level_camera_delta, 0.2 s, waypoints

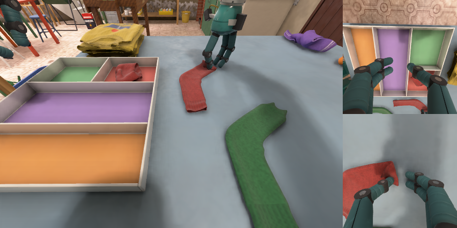R 143 194 395, -2 100 -2, 82 2 58, 24, tips 0 -21 145, 12 20 147, -12 20 147. L -273 74 223, 0 100 1, 3 -1 100, 30, tips 0 24 146, 12 -23 147, -12 -22 147. Base. Head 0 49. Camera 212, 0 75 66, 100 0 0

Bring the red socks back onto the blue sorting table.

R503498502501500498504t500498500i500503500m500503500 L500500500500500500501t500500500i500500500m500500500 B500500500
